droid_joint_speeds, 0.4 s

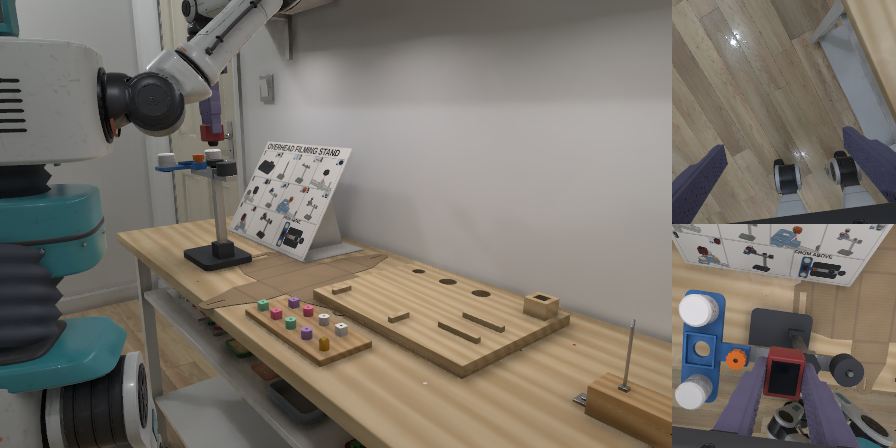R joints -10 133 24 106 132 -88 98, 376 -342 320, -1 -3 -100, -94 -33 2, 37. L joints 90 17 -65 78 85 -115 59, 508 92 246, 0 0 -100, 0 -100 0, 128. Torso joints 305. Base. Camera -816 -291 359, 93 -27 -23, -28 -96 -1

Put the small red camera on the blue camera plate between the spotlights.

[-1.10, 0.26, 0.94, -0.66, -0.25, -0.07, 0.22, 0.99, 0.00, 0.00, 0.00, 0.00, 0.00, 0.00, 0.00, 0.00, -0.002, 0.000, 0.000, 0.000]
